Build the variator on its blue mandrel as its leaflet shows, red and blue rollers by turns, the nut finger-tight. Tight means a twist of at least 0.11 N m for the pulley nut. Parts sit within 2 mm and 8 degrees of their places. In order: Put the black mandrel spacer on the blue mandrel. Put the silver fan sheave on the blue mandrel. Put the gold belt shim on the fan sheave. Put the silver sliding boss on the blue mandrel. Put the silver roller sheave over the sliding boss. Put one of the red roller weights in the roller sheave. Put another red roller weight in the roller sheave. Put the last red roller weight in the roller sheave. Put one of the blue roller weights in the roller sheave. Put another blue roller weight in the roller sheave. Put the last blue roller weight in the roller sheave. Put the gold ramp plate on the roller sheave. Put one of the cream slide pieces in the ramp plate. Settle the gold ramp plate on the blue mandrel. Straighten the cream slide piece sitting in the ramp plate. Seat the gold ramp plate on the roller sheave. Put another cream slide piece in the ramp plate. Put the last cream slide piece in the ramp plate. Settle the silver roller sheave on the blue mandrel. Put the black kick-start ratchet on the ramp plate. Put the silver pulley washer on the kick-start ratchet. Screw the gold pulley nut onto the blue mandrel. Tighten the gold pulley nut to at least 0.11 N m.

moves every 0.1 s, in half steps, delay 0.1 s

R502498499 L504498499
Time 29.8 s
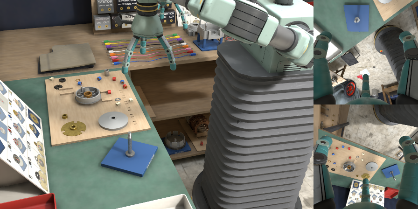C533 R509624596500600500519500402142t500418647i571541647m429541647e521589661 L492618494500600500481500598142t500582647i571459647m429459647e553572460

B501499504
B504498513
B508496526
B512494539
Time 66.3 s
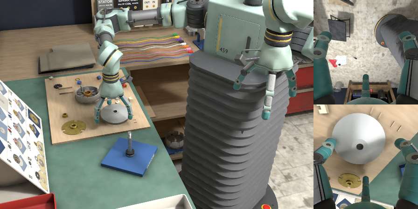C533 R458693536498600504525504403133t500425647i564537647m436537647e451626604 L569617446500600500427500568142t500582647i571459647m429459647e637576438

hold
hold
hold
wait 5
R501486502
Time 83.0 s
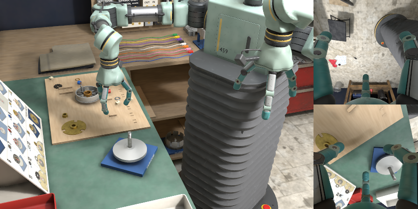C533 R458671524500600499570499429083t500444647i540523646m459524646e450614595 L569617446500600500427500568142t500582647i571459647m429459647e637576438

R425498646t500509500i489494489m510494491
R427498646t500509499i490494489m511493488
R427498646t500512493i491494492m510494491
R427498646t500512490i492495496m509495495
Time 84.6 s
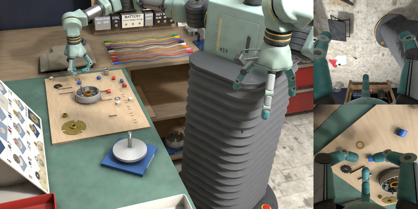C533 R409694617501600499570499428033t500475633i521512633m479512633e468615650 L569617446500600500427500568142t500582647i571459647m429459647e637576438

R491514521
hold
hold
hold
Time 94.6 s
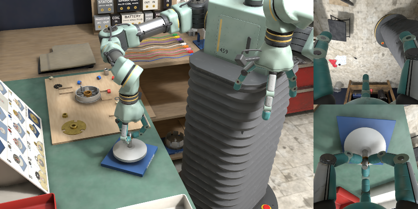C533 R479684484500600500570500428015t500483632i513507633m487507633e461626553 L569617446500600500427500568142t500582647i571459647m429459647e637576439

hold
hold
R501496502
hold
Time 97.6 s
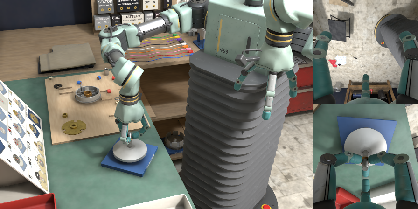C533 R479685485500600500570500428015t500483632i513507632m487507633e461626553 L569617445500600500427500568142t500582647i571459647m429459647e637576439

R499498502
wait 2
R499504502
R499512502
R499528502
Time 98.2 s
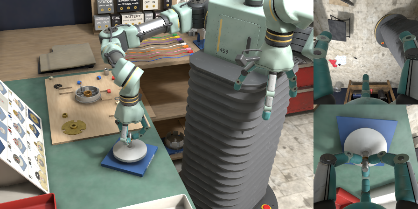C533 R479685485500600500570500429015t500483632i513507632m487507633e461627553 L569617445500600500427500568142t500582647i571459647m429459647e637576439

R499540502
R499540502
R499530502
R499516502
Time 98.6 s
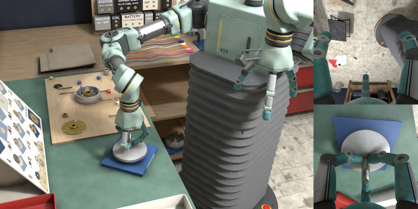C533 R479692485500600500570500428015t500483632i513507632m487507633e462631553 L569617445500600500427500568142t500582647i571459647m429459647e637576439

hold
hold
hold
Rt500502499i496498497m503497497
Rt500501500i499499499m501499499
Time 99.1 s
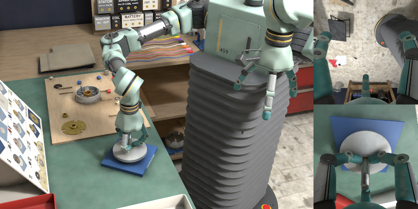C533 R479693485500600500570500428015t500483632i513507632m487507633e462631553 L569617445500600500427500568142t500582647i571459647m429459647e637576439

Rt500499500i501500500m499500500
Rt500497500i502501500m498501500
Rt500496500i503502500m496502500
Rt500495500i504503500m495503500
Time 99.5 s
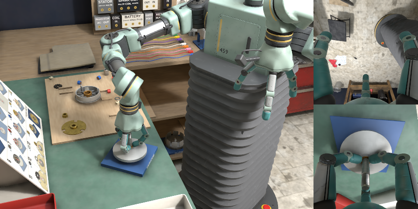C533 R479693484500600500570500428019t500481632i515508632m486508632e462631553 L569617445500600500427500568142t500582647i571459647m429459647e637576439

Rt500496500i507504500m494504500
Rt500497500i505503500
hold
hold
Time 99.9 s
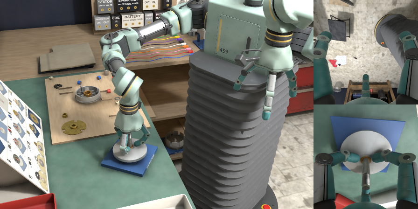C533 R479693485500600500570500428031t500477632i520511632m480512632e462631553 L569617445500600500427500568142t500582647i571459647m429459647e637576439

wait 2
R501482504
R501462504
R501428502
R501408504
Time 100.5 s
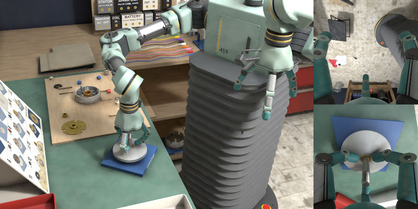C533 R479689485500600500570500428031t500477632i520512632m480512632e461628553 L569617445500600500427500568142t500582647i571459647m429459647e637576439

R499410513
R494430531502498499500t500497500i502502500m497501500
R485460566
R473480600501496498500
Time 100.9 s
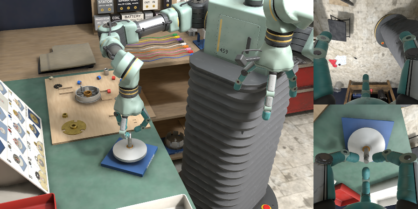C533 R478676487500600500570501429033t500476632i521512632m479512632e459620556 L569617445500600500427500568142t500582647i571459647m429459647e637576439

R465492633499496498500
R460496653499494498500i501500500
R459498664500494500500
R459498666500494500500
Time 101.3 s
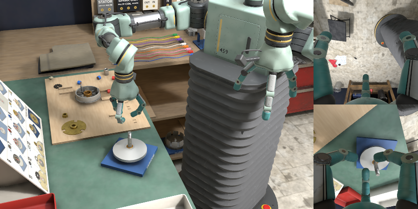C533 R472675509500600500572500431037t500474632i523513632m477513633e451620580 L569617445500600500427500568142t500582647i571459647m429459647e637576439

R459498666500494500500
R459498666502494499500
R459498666502494499500
R459498666
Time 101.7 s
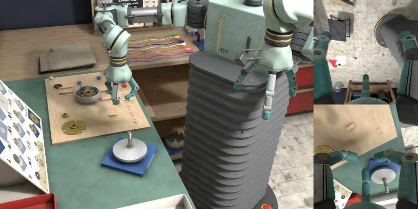C533 R465675537500600500575500433037t500474632i523513632m477513633e451618610 L569617446500600500427500568142t500582647i571459647m429459647e637576439

R459498666502496499500
R459498666502494499500
R459498666
R459498664500494500500
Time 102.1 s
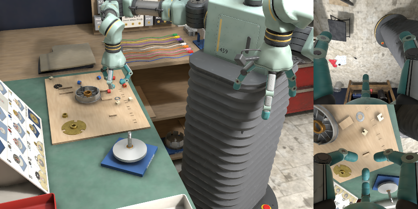C533 R458675565500600500577500436037t500474632i523513632m477513633e461615639 L569617446500600500427500568142t500582647i571459647m429459647e637576438

R461502664500494500500
R459510664501494502500
R459524666501494502500
R459540666e592482587
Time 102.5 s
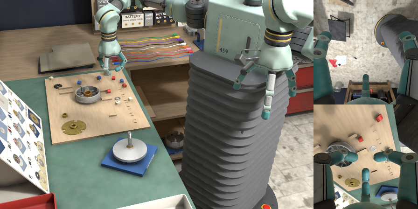C533 R450676592500600499579499438037t500474632i523513632m477513633e478610660 L569617446500600500427500568142t500582647i571459647m429459647e637576438

R459556664502496499500
R461566657502494499500
R467566639
R475556616501496502500
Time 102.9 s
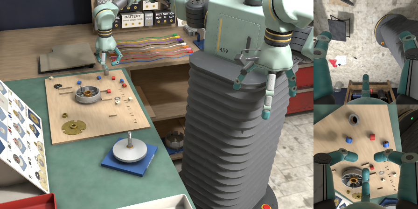C533 R443686619501600500581499441037t500474632i523513632m477513633e490608670 L569617446500600500427500568142t500582647i571459647m429459647e637576438

R483540577
R492524541
R498510517
hold
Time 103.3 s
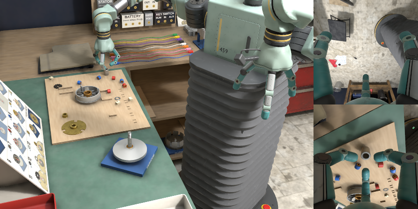C533 R440693632500600499581499442037t500474632i523513632m477513633e492608672 L569617446500600500427500568142t500582647i571459647m429459647e637576438

hold
hold
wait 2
R503496497
hold
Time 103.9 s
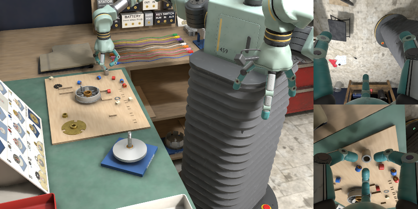C533 R440693633500600500581500442037t500474632i523513632m477513633e492607672 L569617446500600500427500568142t500582647i571459647m429459647e637576438

R503496497
hold
hold
R504502499
R504508499
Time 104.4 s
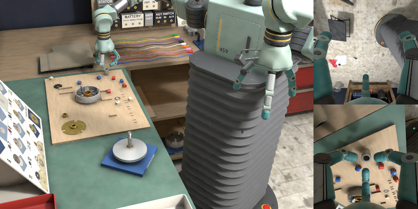C533 R440693632500600500581500442037t500474632i523513632m477513633e492608672 L569617446500600500427500568142t500582647i571459647m429459647e637576438

R504520499
R504528499501498502500
R504528499
R504522499
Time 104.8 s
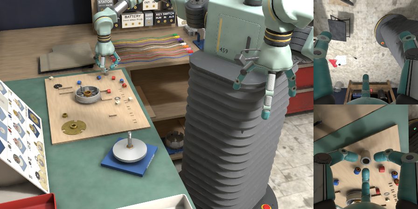C533 R441698632500600500582500442037t500474632i523513632m477513633e491608671 L569617446500600500427500568142t500582647i571459647m429459647e637576438

R502512499500500500500
hold
R502498501
hold
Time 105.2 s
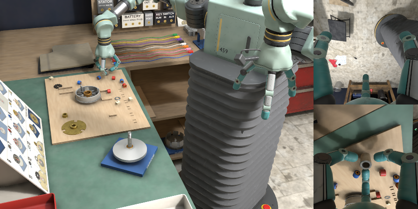C533 R441700632500600500582500442037t500474632i523513632m477513633e490609671 L569617446500600500427500568142t500582647i571459647m429459647e637576438

Rt500504500i497498500m504498500
Rt500505500i496498500
Ri496498500m504498500
Rt500503500i496498500m504498500
Rt500503500i496498500m504498500
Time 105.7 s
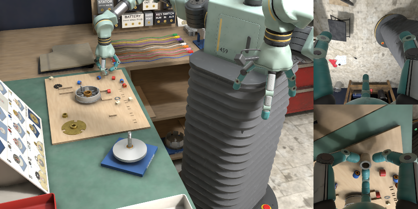C533 R441700632500600500582500442028t500478632i520511632m481511633e490609671 L569617446500600500427500568142t500582647i571459647m429459647e637576438

Rt500503500i496498500m504498500
Rt500503500i496498500m504497500
Rt500504500i496497500m504497500
Rt500499500i500499500m501499500
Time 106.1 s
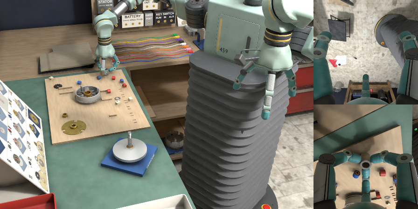C533 R441699632500600500582500442020t500482633i515509633m485509634e490609671 L569617446500600500427500568142t500582647i571459647m429459647e637576438

Rt500501498i497498497m504498497
R502498499t500504496i493496494m507496494
Rt500507496i491495494m509495493
Rt500505497i493497496m507496495
Rt500503499i495498498m505497498
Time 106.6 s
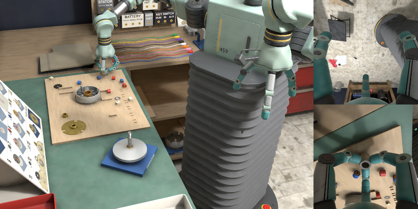C533 R441700632500600500582500442018t500482632i515508631m485508632e490609671 L569617446500600500427500568142t500582647i571459647m429459647e637576438

hold
R502494499m505497497
R502488499t500503498
R502478501
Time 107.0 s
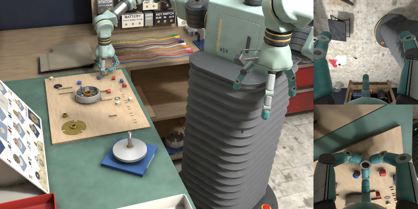C533 R441699632500600500582500442019t500482632i515508632m485508632e490609671 L569617446500600500427500568142t500582647i571459647m429459647e637576438

R502466501
R502462501e513500509
R504466499e507498504
R502476499t500504498i494496496m506497496e502502501
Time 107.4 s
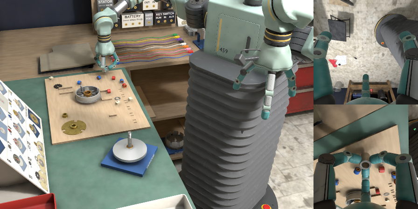C533 R441695632500600500582500442019t500482632i515508632m485508632e492608672 L569617446500600500427500568142t500582647i571459647m429459647e637576438

Rt500505497m507496495
Ri493495495m508496495
hold
hold
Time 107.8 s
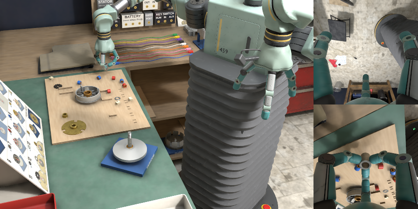C533 R441693632500600500582500442018t500482632i515508632m486508632e492608672 L569617446500600500427500568142t500582647i571459647m429459647e637576438

R507482488
R511464472
R519430439
R527404408
